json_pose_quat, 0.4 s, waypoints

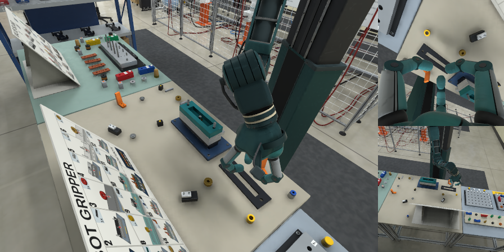R 236 387 135, 0 -3 -100, 57 -82 2, 26, tips 0 -27 136, 16 9 133, -16 9 133. Base. Camera 431 658 551, -13 -72 -68, -99 14 4
{"arm": {"position": [0.236, 0.387, 0.135], "rotation": [0.013, 0.954, 0.300, -0.004], "gripper": 0.026, "thumb": [0.000, -0.027, 0.136], "index": [0.016, 0.009, 0.133], "middle": [-0.016, 0.009, 0.133]}, "base": [0.000, 0.000, 0.000]}

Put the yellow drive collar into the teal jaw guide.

{"arm": {"position": [0.217, 0.451, 0.039], "rotation": [0.002, 0.941, 0.339, 0.003], "gripper": 0.032, "thumb": [0.000, -0.024, 0.136], "index": [0.021, 0.012, 0.136], "middle": [-0.022, 0.012, 0.136]}}
